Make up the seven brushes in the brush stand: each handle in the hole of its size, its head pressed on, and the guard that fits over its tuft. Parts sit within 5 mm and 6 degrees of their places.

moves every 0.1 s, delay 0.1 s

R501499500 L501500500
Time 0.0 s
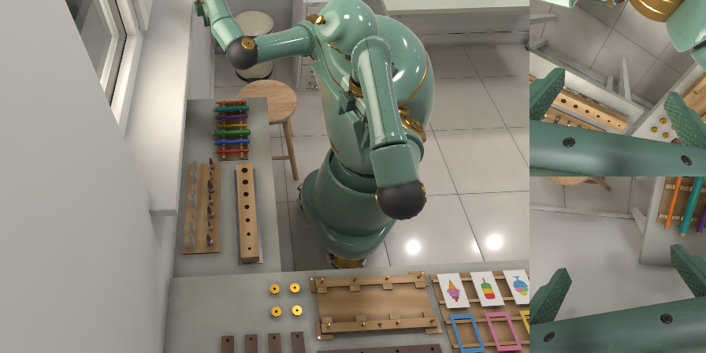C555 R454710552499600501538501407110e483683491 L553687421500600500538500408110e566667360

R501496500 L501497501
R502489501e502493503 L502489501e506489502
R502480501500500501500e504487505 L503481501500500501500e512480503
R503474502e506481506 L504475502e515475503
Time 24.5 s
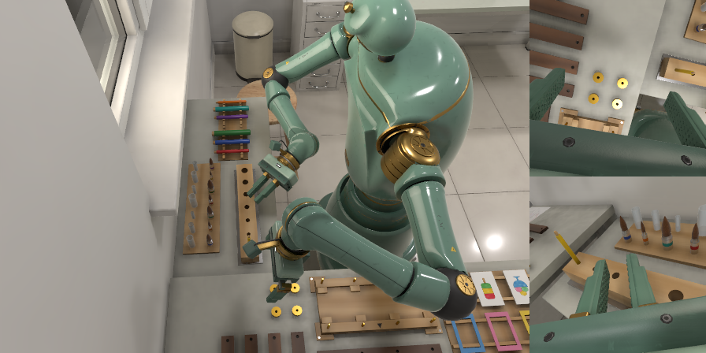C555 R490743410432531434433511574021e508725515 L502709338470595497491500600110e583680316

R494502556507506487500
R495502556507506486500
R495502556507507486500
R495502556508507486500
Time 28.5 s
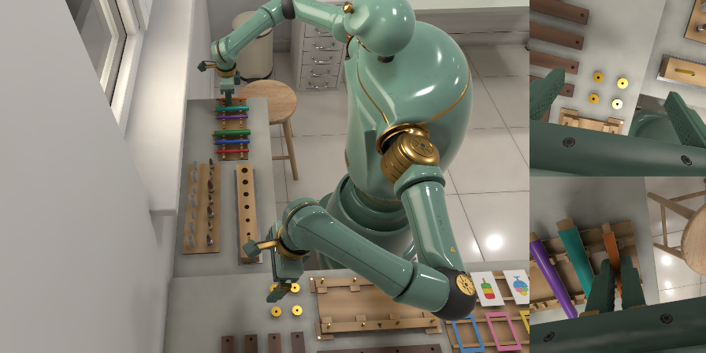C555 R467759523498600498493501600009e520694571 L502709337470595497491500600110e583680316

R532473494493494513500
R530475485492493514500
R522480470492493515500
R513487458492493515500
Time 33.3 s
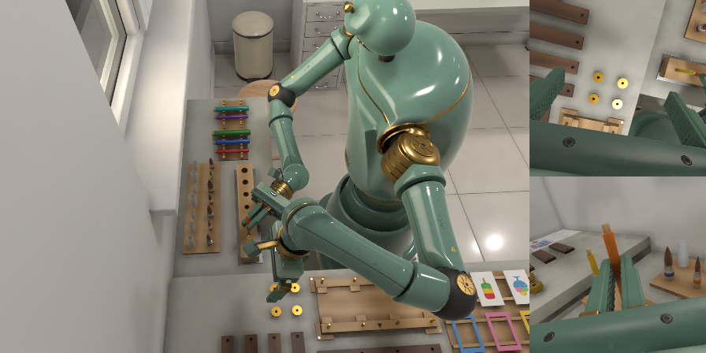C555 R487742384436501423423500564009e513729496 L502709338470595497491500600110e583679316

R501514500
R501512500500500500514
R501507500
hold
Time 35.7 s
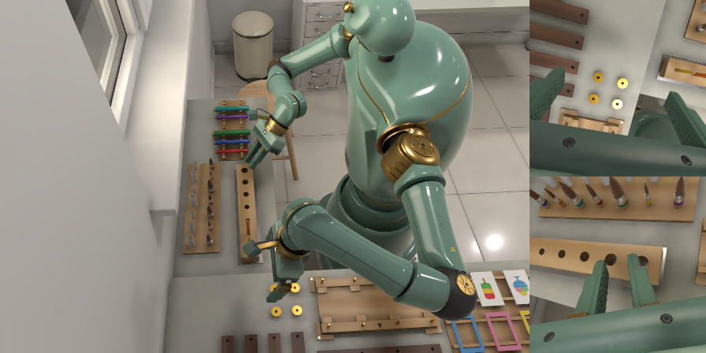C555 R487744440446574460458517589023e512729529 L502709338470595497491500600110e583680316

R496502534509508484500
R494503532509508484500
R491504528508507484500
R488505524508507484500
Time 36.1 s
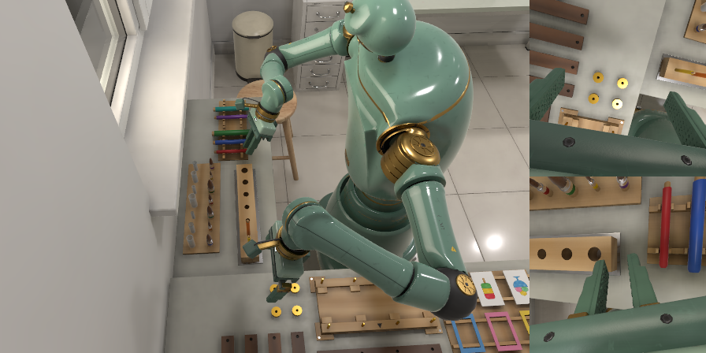C555 R485746455462589475472514595023e509722536 L502709337470595497491500600110e583680316

R485506519508507484500
R483507515508507485500
R480508510508507485500
R478509505507506486500
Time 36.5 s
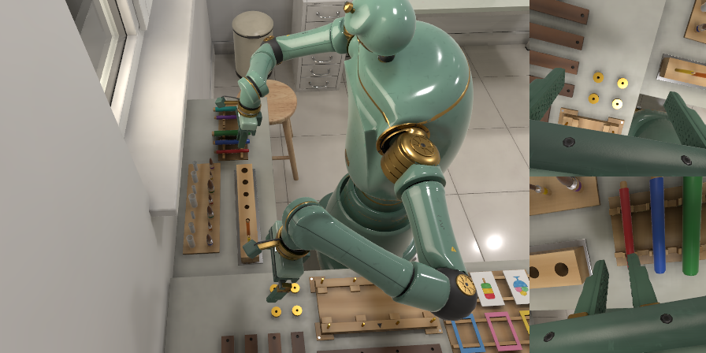C555 R477749464485598491487507599023e504713535 L502709338470595497491500600110e583680316

R481507502505505489500
R485505501504504492500
R492502501
hold
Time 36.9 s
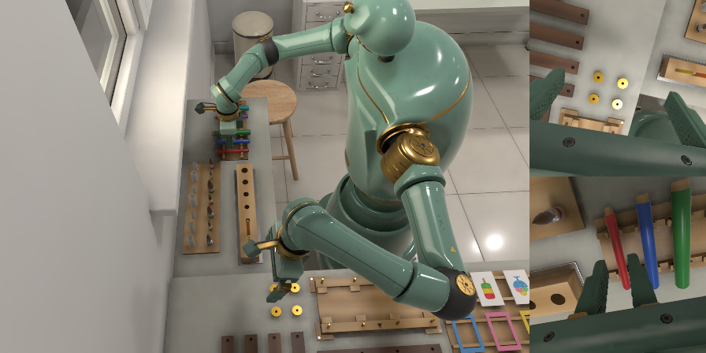C555 R470752465501600499494501600023e501710529 L502709338470595497491500600110e583680316

hold
R500500500500500500500
hold
R501506499
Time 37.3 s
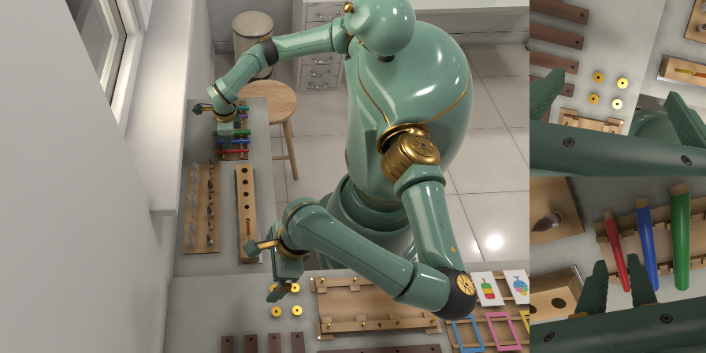C555 R469752465500600499494501600023e501710529 L502709338470595497491500600110e583680316

R501517499e506515497
R501524500e508520496
R501524500
R501517500
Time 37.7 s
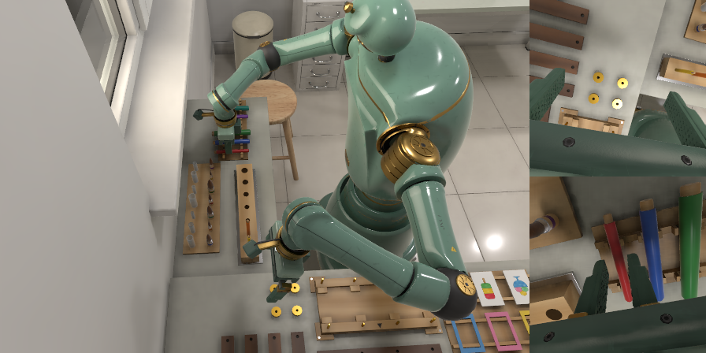C555 R470760465501600499494501600023e504717528 L502709338470595497491500600110e583680316

R501507500
hold
R500500501
R500500501500500500477
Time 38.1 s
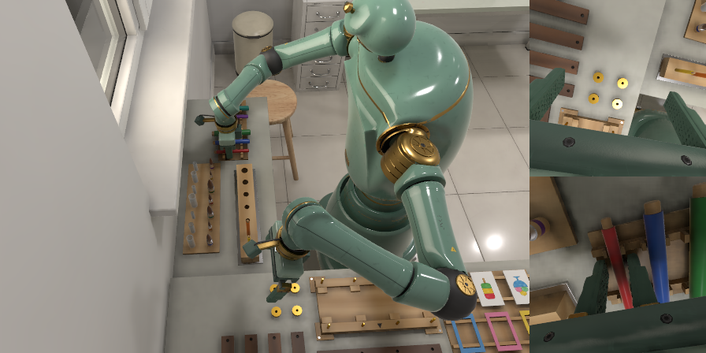C555 R470763465501600499494501600023e505718528 L502709338470595497491500600110e583680316

hold
hold
hold
R500495500
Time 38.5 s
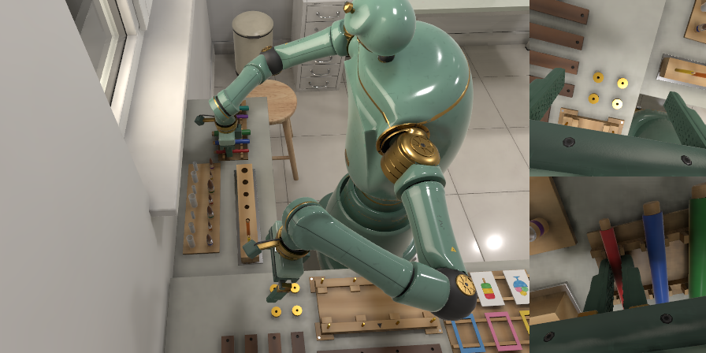C555 R470763465501600499494501600011e505719528 L502709338470595497491500600110e583680316

R500486500
R505481500499499503500
R513482500496496509500
R519483500494494513500
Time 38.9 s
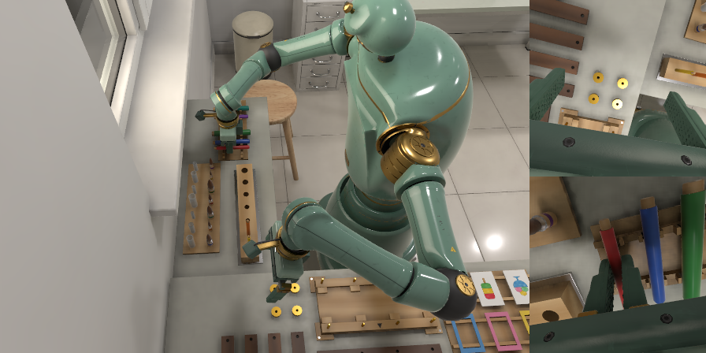C555 R471758465496600498493502600011e504716529 L502709337470595497491500600110e583680316

R520482500493493514500
R519482496492493514500
R517483491492493515500e511512511
R514485487492493515500
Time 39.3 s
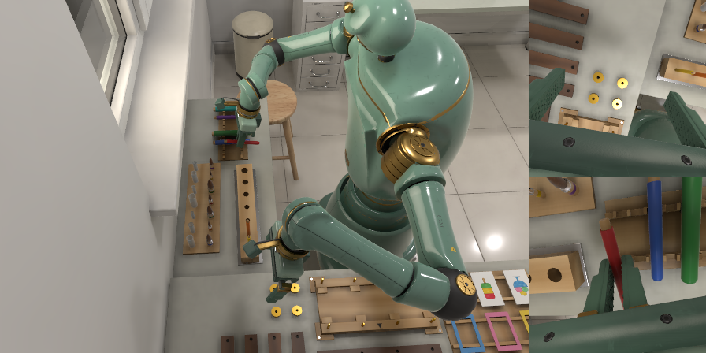C555 R480749463473595483479511597011e509720539 L502709338470595497491500600110e583680316

R511486483492493515500
R508488479492493516500
R505490474492493516500
R503492470492493516500
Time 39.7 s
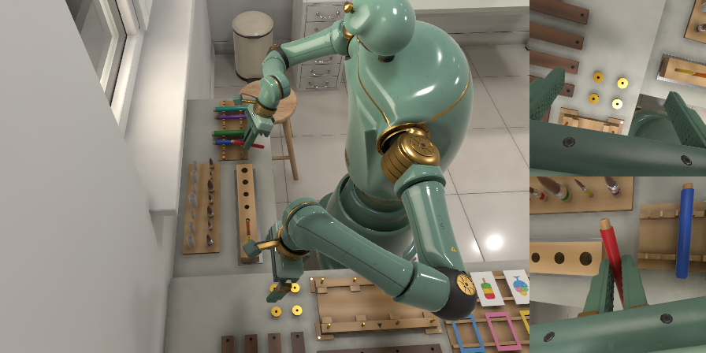C555 R484744455456585470467516593011e512724539 L502709338470595497491500600110e583680316

R501494467492493516500
R500494466492493516500
R500494465492493516500
R500494465492493516500
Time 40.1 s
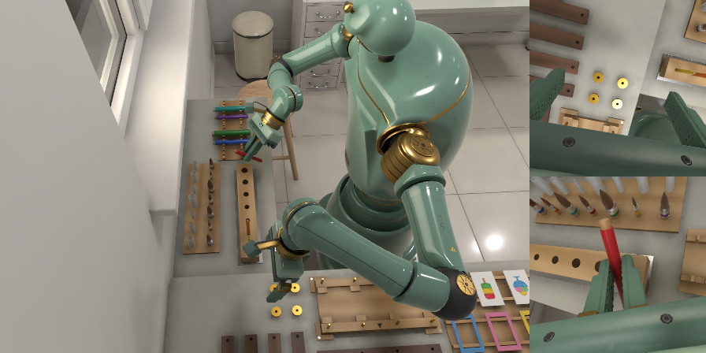C555 R484742441442569456454517587011e514731533 L502709338470595497491500600110e583680316

R501494465491493516500
R501493466491493516500
R500493467492493516500
R500493466492493516500
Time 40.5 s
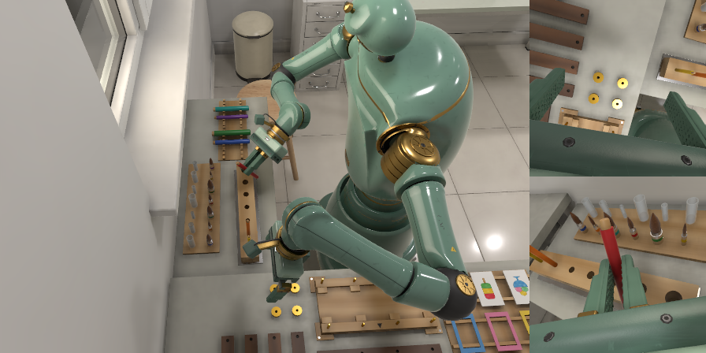C555 R484739426433547443442514580011e515734527 L502709338470595497491500600110e583680316

R501493466492492516500
R501493467492492516500
R501493467492493516500
R502494467492493516500
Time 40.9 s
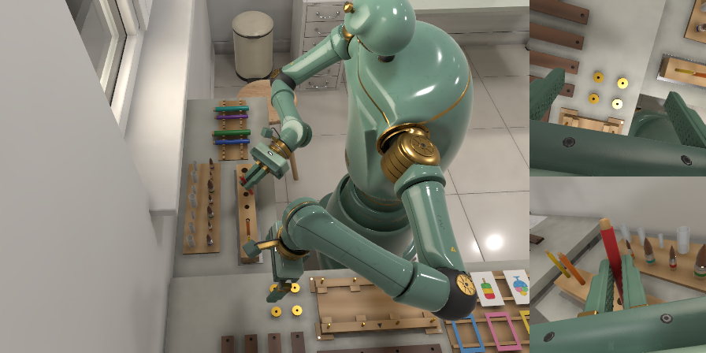C555 R484735409431520430430507571011e515735519 L502709338470595497491500600110e583680316

R503496467492493515500
R503502470493494512500
R502512477496496508500
R502513486
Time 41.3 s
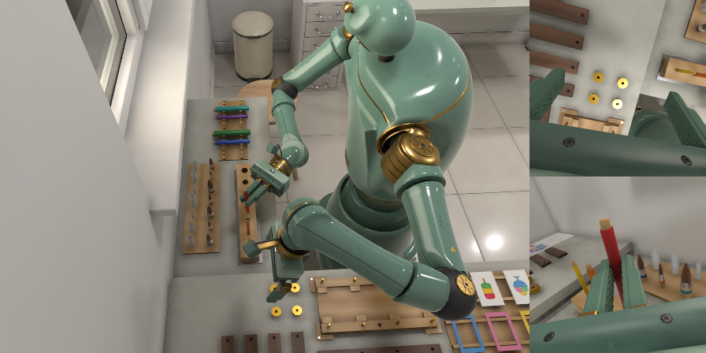C555 R486735398435502424424501565011e516736512 L502709337470595497491500600110e583680316

R501507495500499501500
R500502499
hold
hold
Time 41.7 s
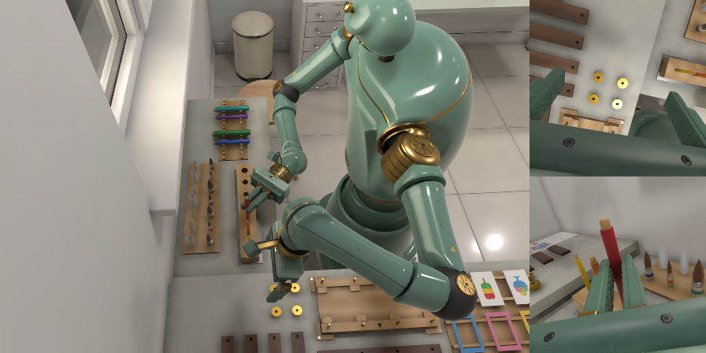C555 R486738395436500423423499564011e517737509 L502709338470595497491500600110e583680316

R499504500
R499508501500501500500
R500508501
R501507500
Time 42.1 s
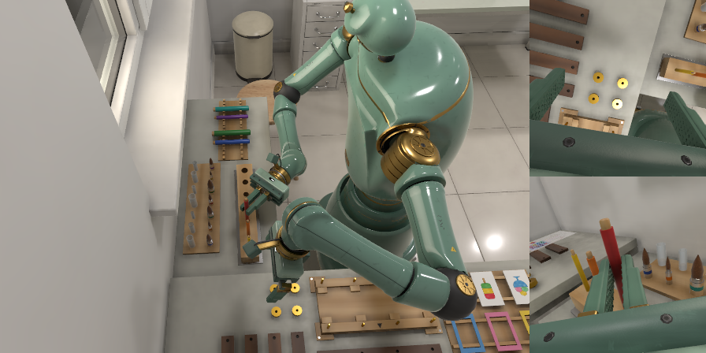C555 R486741395436501423423499564011e518738509 L502709338470595497491500600110e583680316

R500504500
hold
hold
R500506500
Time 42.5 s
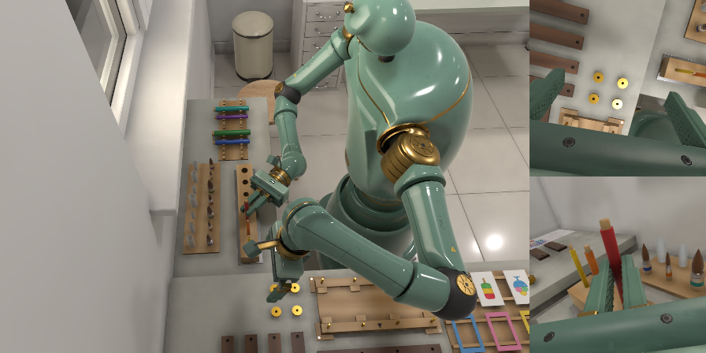C555 R486742395436501423423499564011e519738509 L502709337470595497491500600110e583680316

R500513500
R501515500
R501513500500500500515
R501506500500499500513
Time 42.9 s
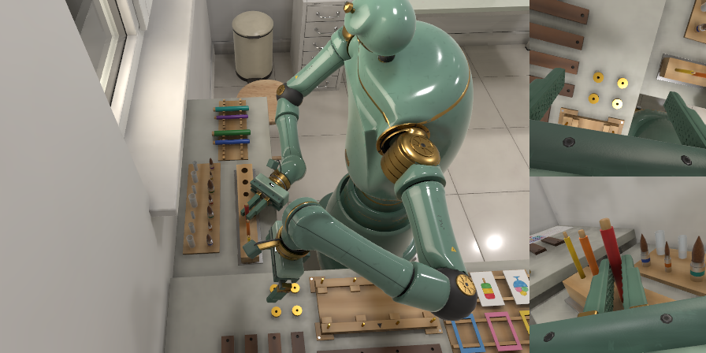C555 R486747395436501424424499564011e520740509 L502709337470595497491500600110e583680316

hold
hold
R501500502
R508500511
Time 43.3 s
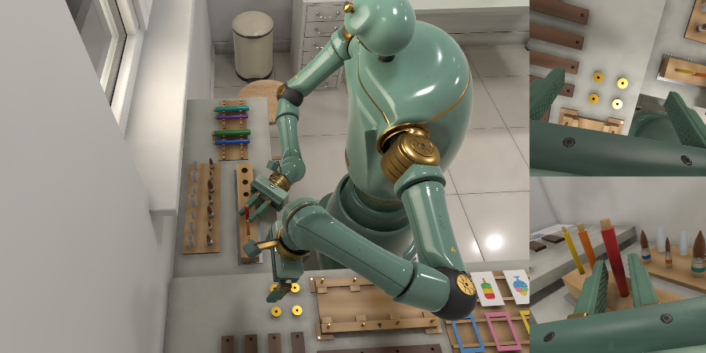C555 R486749395436501423423499564024e521740509 L502709337470595497491500600110e583680316

R515498521500501499500
R513489529502503494500
R506481534505506489500e496495526
R500482538507507486500
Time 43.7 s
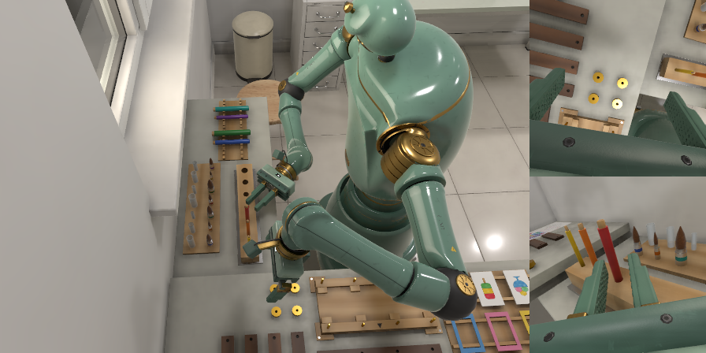C555 R490744407433509426426504567024e521741519 L502709338470595497491500600110e583679316

R497489541508506485500
R496496543508506485500
R496501545508507485500
R496504546508507484500
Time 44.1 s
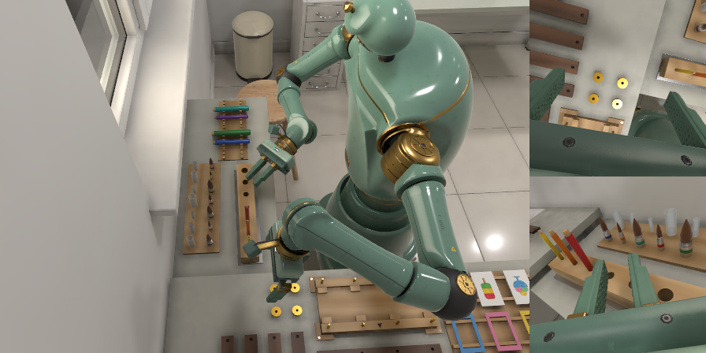C555 R489742423431530434433510574024e520738529 L502709338470595497491500600110e583679316

R495504547508507484500
R495503547508507485500
R496503546508508485500
R496503546508508484500
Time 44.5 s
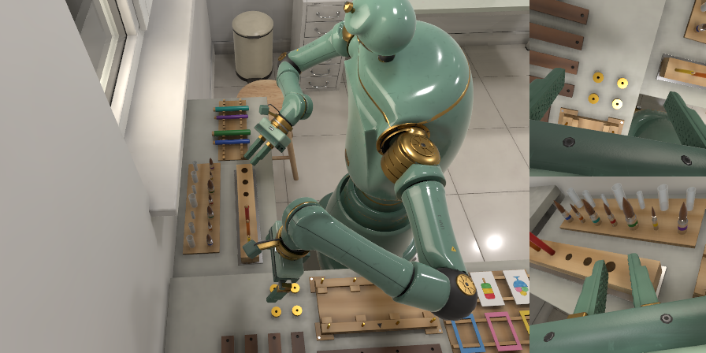C555 R487743444435552445444515582024e521734542 L502709338470595497491500600110e583679316

R497503547508507484500
R497503547508507484500
R497502548508507484500
R497502548508507484500
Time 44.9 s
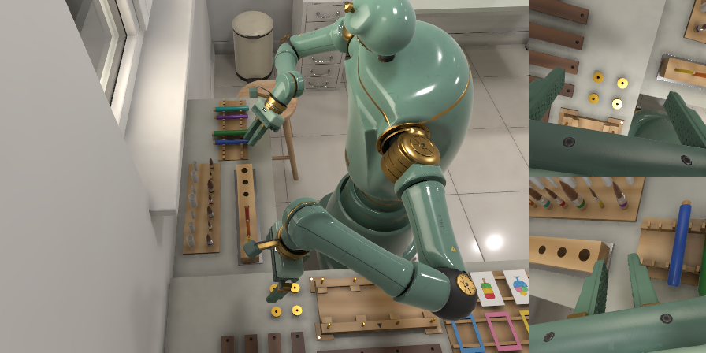C555 R486745466446574460459517589024e522723557 L502709338470595497491500600110e583679316

R497502548508507484500
R497501547508507484500
R498501547508507484500
R496501544508508484500
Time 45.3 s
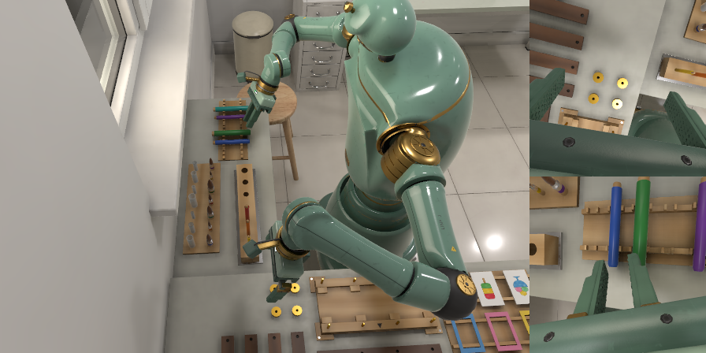C555 R484745484459587473470515594024e524714566 L502709338470595497491500600110e583679316

R493502540508508484500
R488505533508507484500
R482507527508507484500
R476509518508507485500
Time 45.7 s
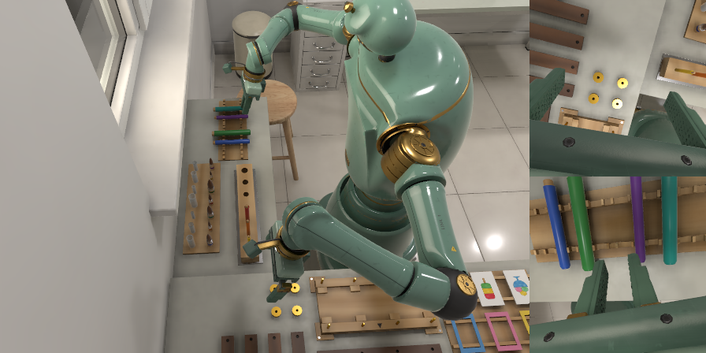C555 R479748501482598488485509598024e523705571 L502709338470595497491500600110e583679316

R473510510508506486500
R476509504507505488500
R481506501505504492500
R490503500
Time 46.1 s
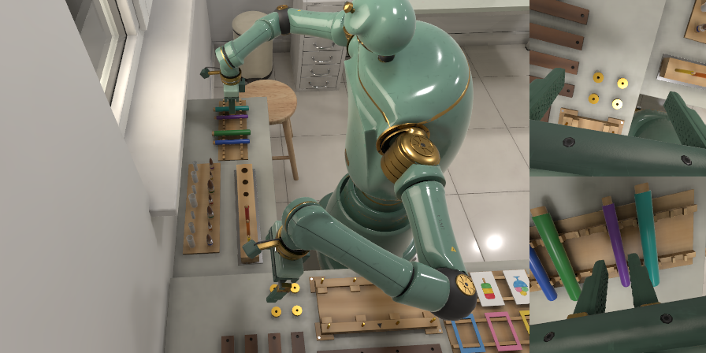C555 R469752504499600498493502600024e515704563 L502709338470595497491500600110e583679316

hold
R500499500500500500500
hold
hold
